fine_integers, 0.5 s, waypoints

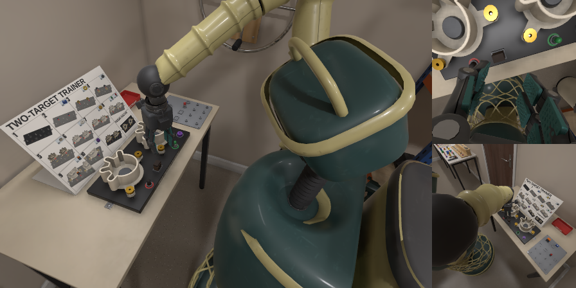R 503 -80 176, -1 0 -100, -36 -93 0, 51. Base. Camera 101 324 737, 31 -64 -70, -85 -51 9
50292,-7963,17626,30881,-5748,-80,5118,0,0,0

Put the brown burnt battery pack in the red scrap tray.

50985,-7571,16576,30173,-8695,12,5071,19,1,-1
